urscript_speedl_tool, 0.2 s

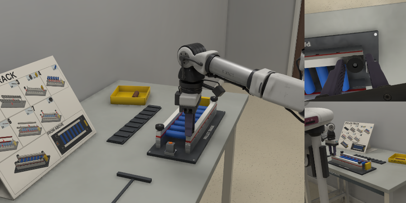R 110 449 1005, 0 100 0, -26 0 -96, 36. Base. Camera 1354, 0 34 94, 100 1 0

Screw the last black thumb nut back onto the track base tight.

speedl(in_tool([0.000, 0.000, 0.000, 0.00, 0.00, 0.00]), a=5)
rq_move(170)
set_base([0.000, 0.000, 0.00])
